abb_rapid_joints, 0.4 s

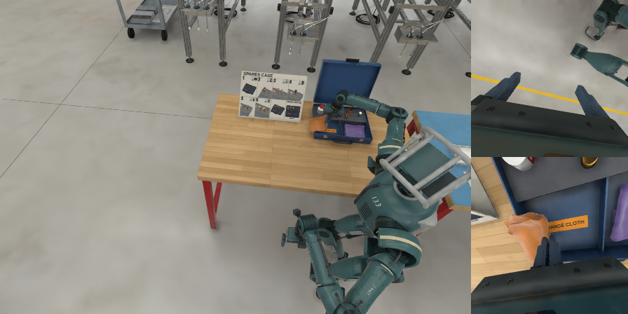R joints 95 102 -97 86 94 -79 63, 322 -632 83, 16 3 -99, -97 -18 -16, 3. L joints 98 64 -85 125 100 -98 -13, 361 247 167, 0 0 -100, -97 -26 0, 110. Torso joints 334. Base. Camera 475 711 1272, 20 -59 -79, -95 -32 0
T_ROB_R: MoveAbsJ [95.0,101.8,-97.4,85.6,93.5,-79.0,62.9], vmax, fine, tool0;
T_ROB_R: g_MoveTo 3.3;
T_ROB_L: MoveAbsJ [98.1,63.9,-85.4,124.7,99.7,-97.7,-13.5], vmax, fine, tool0;
T_ROB_L: g_MoveTo 109.5;
Set_torso [333.9];
Set_base [0.0,0.0,0.0];

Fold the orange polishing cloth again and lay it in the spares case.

T_ROB_R: MoveAbsJ [94.3,107.6,-100.5,88.7,95.8,-71.9,59.4], vmax, fine, tool0;
T_ROB_R: g_MoveTo 3.6;
Set_base [-0.2,-0.1,0.0];
